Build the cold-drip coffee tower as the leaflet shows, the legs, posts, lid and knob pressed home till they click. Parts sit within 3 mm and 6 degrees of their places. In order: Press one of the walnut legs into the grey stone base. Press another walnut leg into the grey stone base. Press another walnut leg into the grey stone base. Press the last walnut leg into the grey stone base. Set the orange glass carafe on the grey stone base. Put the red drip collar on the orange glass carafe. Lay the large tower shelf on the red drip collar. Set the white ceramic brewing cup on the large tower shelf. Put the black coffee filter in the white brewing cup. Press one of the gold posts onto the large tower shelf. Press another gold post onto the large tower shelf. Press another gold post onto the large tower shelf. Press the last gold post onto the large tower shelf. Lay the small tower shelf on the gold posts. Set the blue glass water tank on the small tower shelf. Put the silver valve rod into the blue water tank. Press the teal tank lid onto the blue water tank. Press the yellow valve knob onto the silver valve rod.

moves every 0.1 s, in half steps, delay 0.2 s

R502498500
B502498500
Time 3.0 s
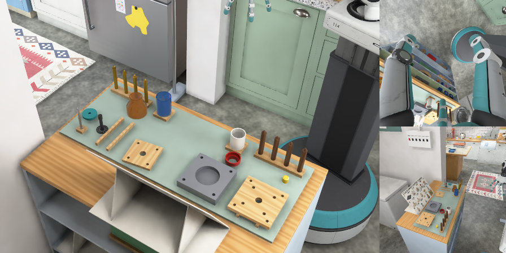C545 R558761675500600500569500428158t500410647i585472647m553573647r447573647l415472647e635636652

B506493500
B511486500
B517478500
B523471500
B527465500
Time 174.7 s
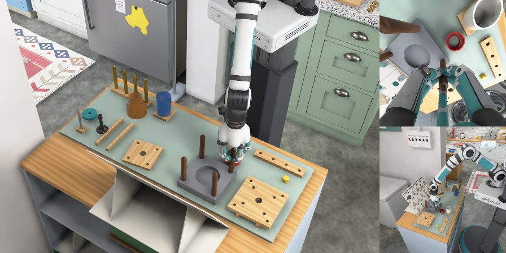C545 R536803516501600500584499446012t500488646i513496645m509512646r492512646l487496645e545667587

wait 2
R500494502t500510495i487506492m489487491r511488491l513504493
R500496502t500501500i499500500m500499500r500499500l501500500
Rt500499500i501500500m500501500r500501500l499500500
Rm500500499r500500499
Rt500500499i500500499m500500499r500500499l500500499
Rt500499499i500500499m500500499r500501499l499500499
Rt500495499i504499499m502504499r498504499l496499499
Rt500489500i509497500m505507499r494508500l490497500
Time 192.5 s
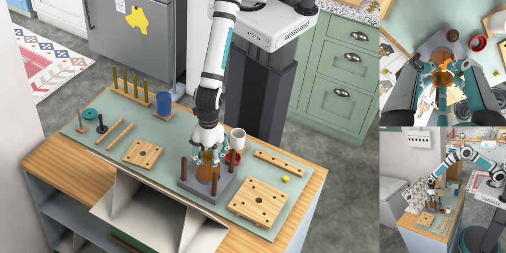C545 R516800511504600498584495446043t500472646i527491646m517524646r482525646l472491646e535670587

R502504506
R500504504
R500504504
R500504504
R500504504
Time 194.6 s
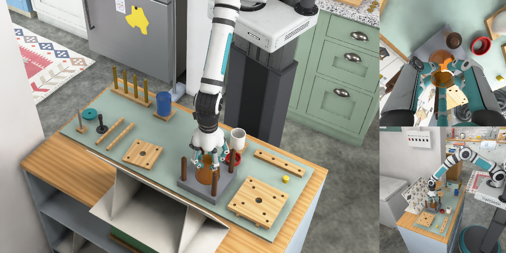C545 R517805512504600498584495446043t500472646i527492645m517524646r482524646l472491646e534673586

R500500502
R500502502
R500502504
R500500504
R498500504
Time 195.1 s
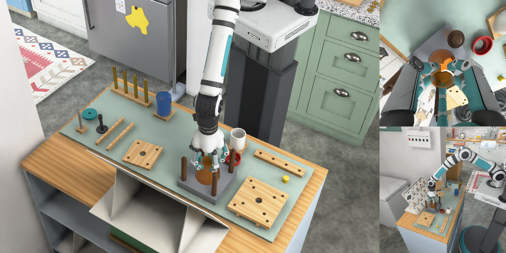C545 R517806511504600498584495446043t500472646i527492645m517524646r482524646l472491646e534674585

R498502504
R500502504i485504493l517507493
hold
R500498502
hold
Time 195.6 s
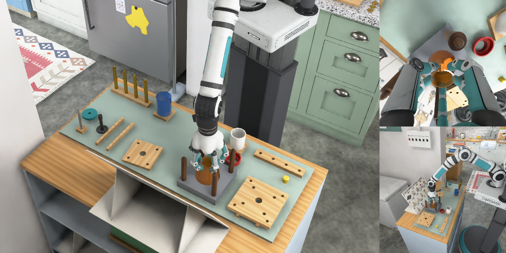C545 R516808512504600498584495446043t500472646i527492645m517524646r482525646l472491646e534675585

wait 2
Rt500507497i492502497m494492496r506492496l509503496
Rt500499500i499500500m500499500r500499500l501500500
Ri501500500m500501500r499500500l499500500
R500500504m500501500r499500500
Rt500500499m500501500r500501500l499500500
Rt500499500i501500500r499501500
Rt500495500i504498500m502503500r498503500l496499500
Ri505498499m503504499r497503499l496498499
Ri503499500m502502500r498502500l497499500
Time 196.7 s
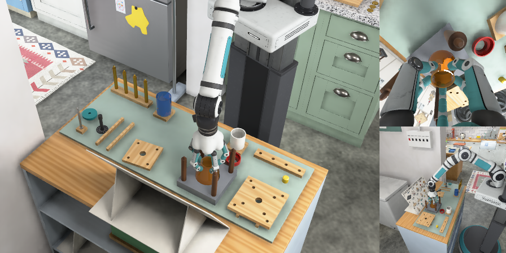C545 R516808512504600498584495446047t500470646i528491646m518526647r481527647l470490647e534675585

Rr500501500
Rr501499500
Ri501500501r501499500
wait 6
R500492502
R502486502
R502478502
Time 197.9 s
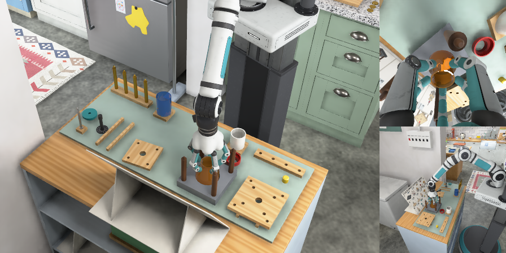C545 R516808512504600498584495446054t500465647i534489647m520529647r479528646l466489647e534675585

R500474502
R500472502
R500472504
R500472504
R498472502
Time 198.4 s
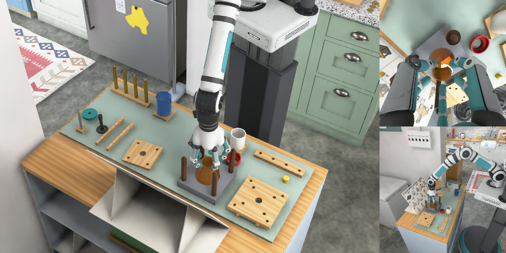C545 R517802511504600498584495446054t500465647i534489647m520529647r479528646l466489647e535672586

R498472502
R500474502
R500480504
R500484504
hold
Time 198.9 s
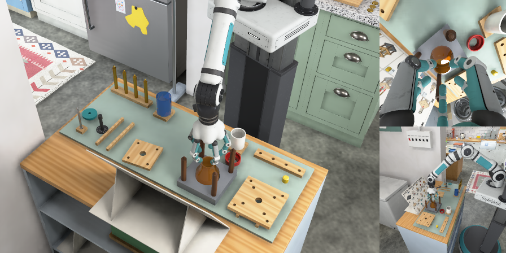C545 R516795511504600498584495446054t500465647i534489647m520529647r479528646l466489647e535668589

hold
hold
hold
R502484504502502502500t500503500i497501500m498497500r502498500l504501500
R504468506502504504500t500505500i495501500m497495500r503496500l506502500
R509460512502506506500t500505500
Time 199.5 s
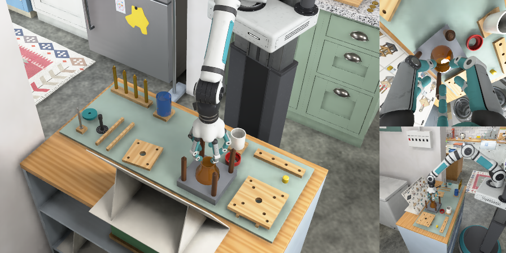C545 R516794511504600498584495446054t500465647i534489647m520529647r479528646l466489647e535667589

R515460517504512506500t500505500i495501500m497495500r503496500l506502500
R525474525502520504500t500505500i495502500m497495500r503496500l506502500
R534490534500528500500t500505500i495502500m497495500r503496500l506502500
R540496540500530500500t500505500i495502500m496495500r503496500l506502500
R540498540500530500500t500505500i495502500m496495500r503496500l506502500
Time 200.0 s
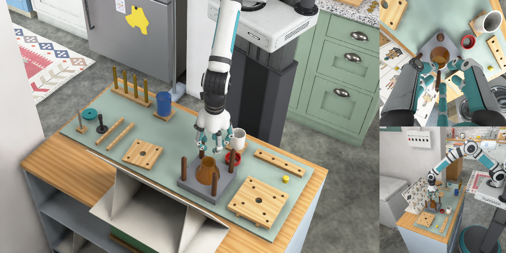C545 R520786515500600500578500438040t500473647i527491647m516522647r483523647l474491647e539661593

R542498540500530500500t500505500i495502500m496495500r503496500l506502500
R542498538500530500500t500505500i495502500m496495499r503496500l506502499
R542498540502530498500t500505500i495502500m496495499r503496500l506502499
R540502540502530498500t500505500i494502500m496495500r503496500l506502500
R532512534500528500500t500505500i494501500m497496500r503496500l505502500
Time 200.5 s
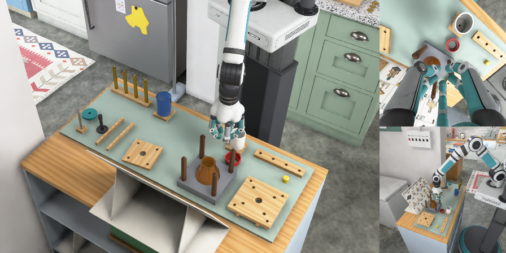C545 R531786525499600500557500418025t500480647i520494647m511515647r487518647l482494647e544654599

R526526527500524500500t500505500i494502500m497496500r503496500l505502500
R517538519500518500500t500505500i494502500m497495500r503495500l506502500
R511548513500512500500t500505500i494502500m497495500r503495500l506502500
R507552510500506500500t500506500i493502499m496494501r504495500l508502502
R502554506t500507499i491503501m496494501r504494499
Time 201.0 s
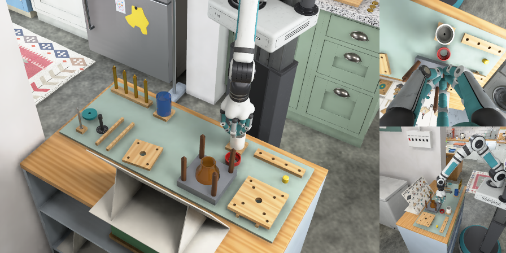C545 R539792532500600500536500407010t500488647i513496648m507509647r491512647l489497647e547653600

R500552502t500507498r505492500
R500552502t500506497i491503497m496494497r506492499l508502496
R500552502t500510495i485505493m492488494r507490493l514504494
R500550502t500514492i479507489m488483490r511485487l519505490
R502538504t500516490i476508486m486479487r513482484l522506487
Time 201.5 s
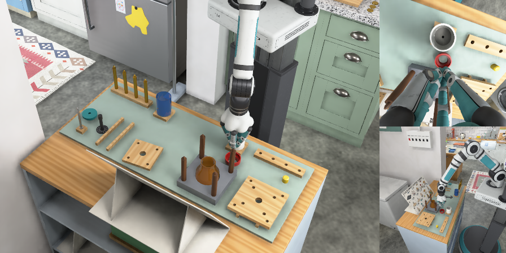C545 R540807533500600501533501406006t500490649i510497652m505508651r493510651l492498651e547661592

R502524506t500516491
R502510504t500515491
Ri478507487
hold
hold
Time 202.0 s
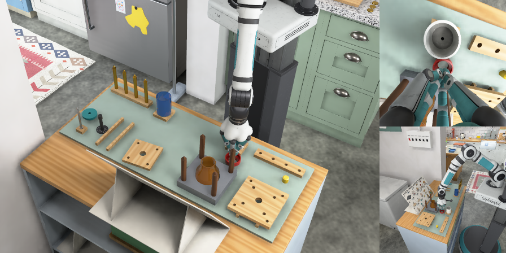C545 R540816533500600501534501406003t500491648i507498651m502507650r492510649l493499651e546667587

hold
R498504502
R498508504
R498514504
R500516504
R500518502
R500516502
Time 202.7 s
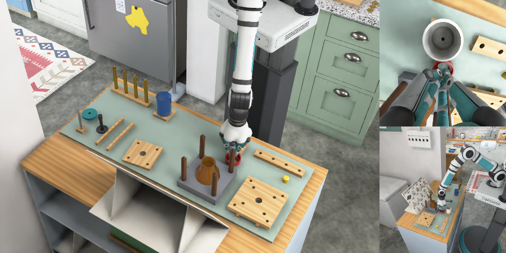C545 R540819533500600501534501406003t500491648i507498651m502507650r492510649l493499651e546668586

R500516502
R500514502
R500512502
R500508502
hold
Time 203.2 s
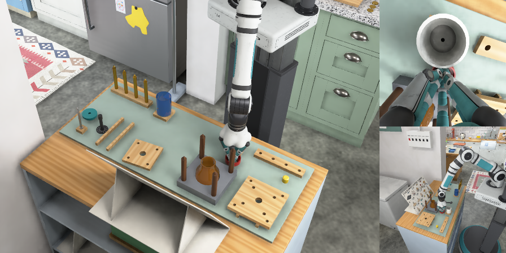C545 R540824533500600501534501406003t500491648i507498651m502507650r492510649l493499651e546672584

hold
R500498502
hold
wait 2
R502498502500498500500
R506498502500492500500
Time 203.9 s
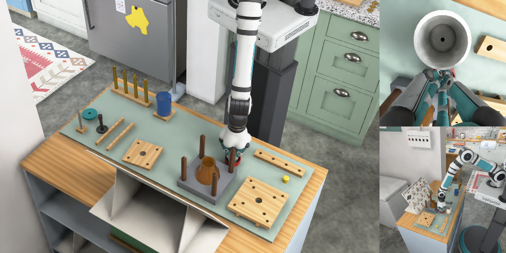C545 R540825533500600501534501406003t500491648i507498651m502507650r492510649l493499651e546673583

R508498500500488500500
R510498497500486500500
R512498497500484500500
R512498497498484498500
R512498497498484498500
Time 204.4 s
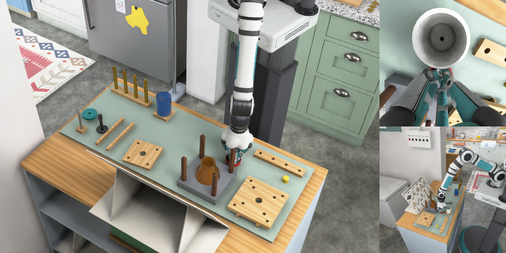C545 R542825532500600501542501409003t500491648i507498651m502506650r492510649l493499651e547674583

R510498497500484500500
R512498497500484500500
R512498497500484500500
R512498497500482500500
R510498499500482500500
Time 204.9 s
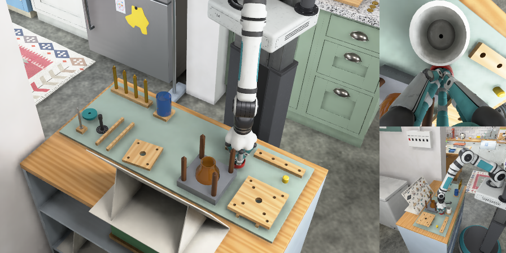C545 R545825531500600500556500417003t500491648i507498651m502506650r492510649l493499651e549674582

R510498503500484500500
R512498507500486500500
R513496509500488500500
R513498509498488500500
R510498507498486500500
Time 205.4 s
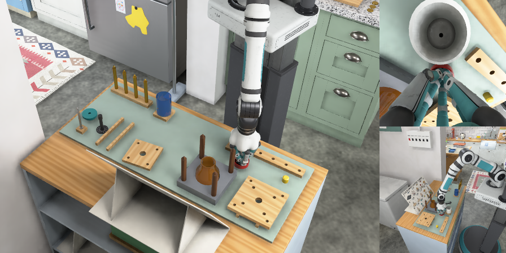C545 R548825531500600501568501426003t500491648i507498651m502506650r492510649l493499651e550674582

R510498507500486500500
R508496508500490500500
R506498508500494500500
hold
hold
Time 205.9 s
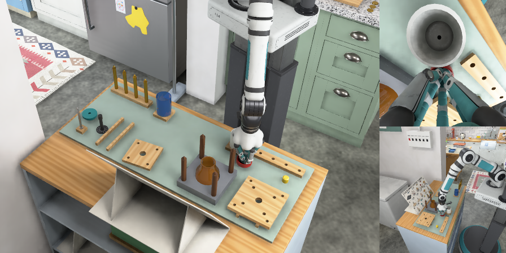C545 R551825532500600500575500434003t500491648i507498651m502506650r492510649l493499651e552673583

hold
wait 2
R500492502
R500488502
R498484502
R496480502
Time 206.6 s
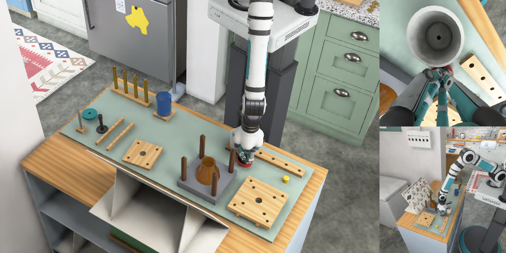C545 R551824532500600500576500435003t500491648i507498651m502506650r492510649l493499651e552673583

R496478502
R496480502
R496484500
R496490502
R498494502
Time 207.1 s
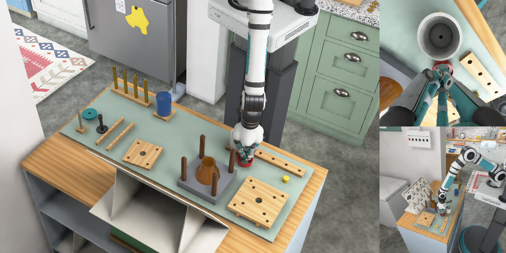C545 R550819532500600500576500435003t500491648i507498651m502506650r492510649l493499651e552670585

hold
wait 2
Rt500511493i482506490m491484491r511486489l518505491
Rt500492500i501500497m503500498r501500495l499499498
Rt500480499i523493497m516519499r489516498l477492499
Rt500475499i528492497m520525496r486521498l470490496
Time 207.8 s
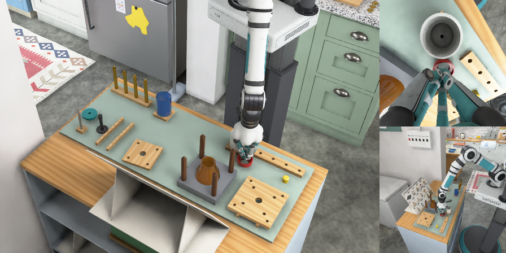C545 R550819532500600500576500435004t500490648i507497651m502507650r492510649l493498651e552669585

Rt500482499r487520500
Rt500487499i517495498r492512500l483494498
hold
hold
Ri502499500m501501500
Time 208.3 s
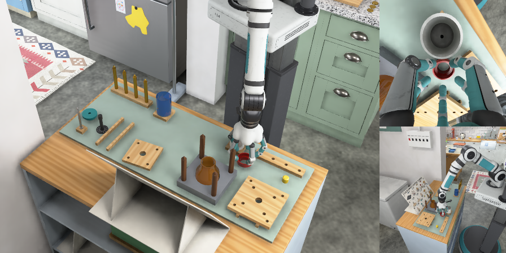C545 R550819532500600500576500435059t500463647i535489647m522530647r478531647l464488647e552669585

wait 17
R500500504500498500500
R502504504500496500500
R502508504500496500500
R502510504500496500500
R502510504500496500500
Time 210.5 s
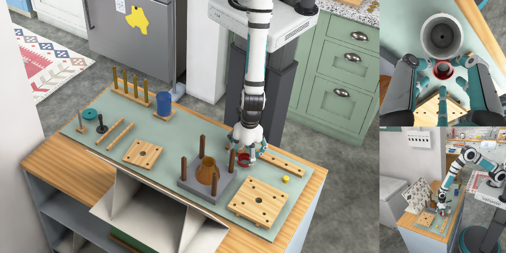C545 R550819532500600501577500436063t500461647i538488647m523532647r477532647l463488647e552669585

R502510502
R500510502
R500512502
R500512502
R500512502
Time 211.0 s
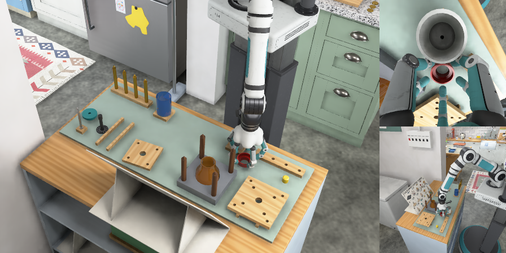C545 R550823532500600501578501438063t500461647i538488647m523532647r477532647l463488647e552672583

R500508504
R500506504
hold
hold
hold
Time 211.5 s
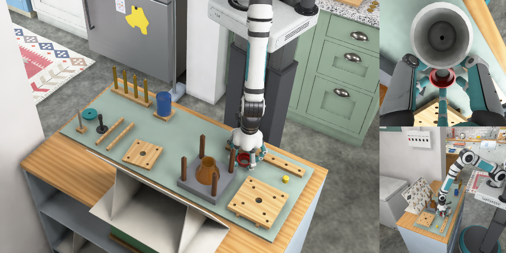C545 R550826532500600501578501438063t500461647i538488647m523532647r477532647l463488647e552674582

Rt500503500i497501500m498497500r502497500l504501500
Rt500505500i495502500m497496500r503496500l505502500
Rt500505500m497496500r503496500l505502500
Rt500505500i495501500m497496500r503496500l505502500
Rt500505500i495501500m497496500r503496500l506502500
Rt500501500i499500500m499499500r500499500l502501500
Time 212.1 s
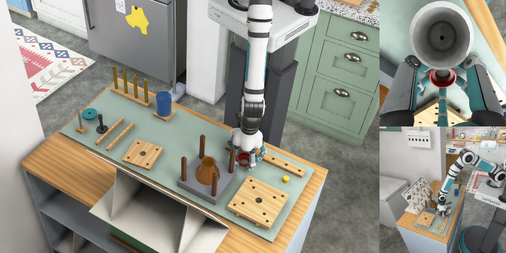C545 R550826532500600501578501438054t500465647i533489647m521528647r479529647l467489647e552674582

Rt500503499i495502498m497495498r503495498l506502498
Rt500507497i490503496m494491496r506491496l511503495
Rt500509496i487504495m492488494r508489495l514504494
Rm492489495l513505494
hold
hold
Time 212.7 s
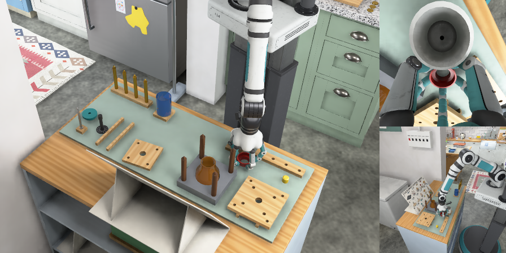C545 R550826532500600501578501438050t500467646i532490646m520527646r481527646l469489647e552674582

hold
Rl512504495
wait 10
R500484502
R500468502
R500452502
R500442502
R500438502
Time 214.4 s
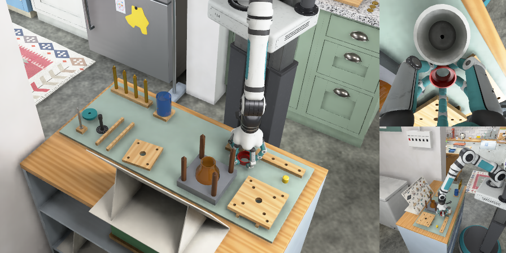C545 R550823532500600501578501438050t500467646i532490646m519527647r481527646l469490647e552672583

R500438506
R500438506
R500436506
R500436502
R498438500
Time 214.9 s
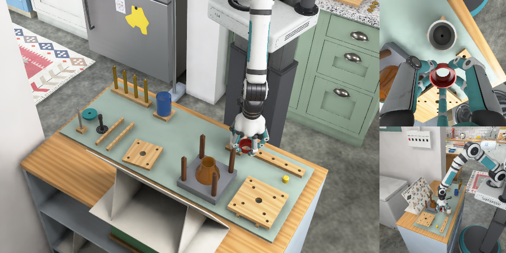C545 R550807532500600501578500438050t500467646i531490646m519527647r481527646l469490647e552661591

R488442497500498500500
R478446493500496500500
R471450488500496500500
R467456484500496500500
R459468480500496500500m493489495r508491495l512505495
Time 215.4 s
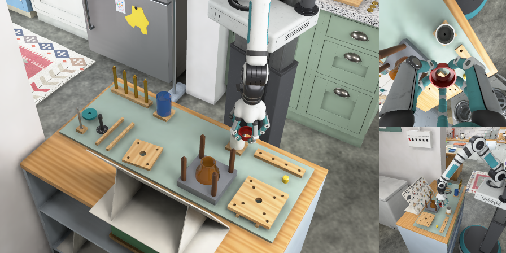C545 R548791531500600500579500439050t500467646i531490646m519527646r481527646l469490647e552653600

R453480477500496500500
R448490471500496500500
R446496471500496500500
R446500471500496500500
R448500471498496500500
